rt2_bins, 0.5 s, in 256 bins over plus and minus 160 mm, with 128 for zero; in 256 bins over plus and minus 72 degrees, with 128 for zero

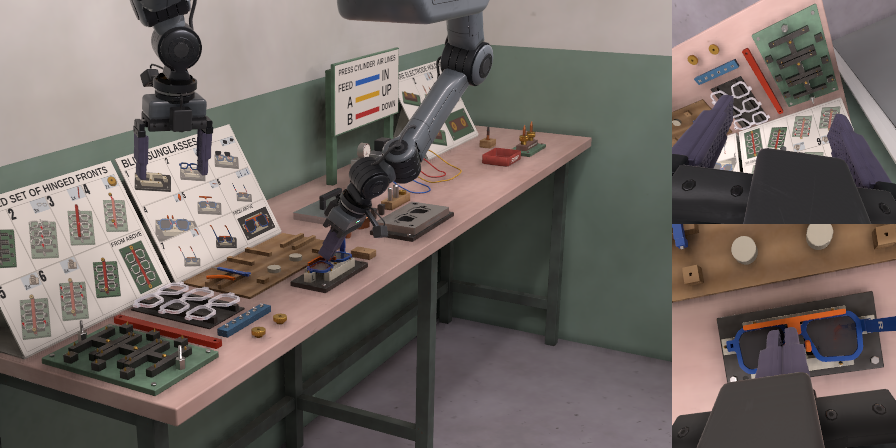R 283 -150 56, 50 2 -87, 3 -100 0, 4. L 249 383 366, 14 -3 -99, 53 84 5, 94. Base. Camera -836 1622 776, 50 -81 -30, -85 -52 -1

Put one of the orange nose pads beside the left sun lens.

0 128 128 123 128 128 128 255 128 128 128 128 128 128 0 128 128 128
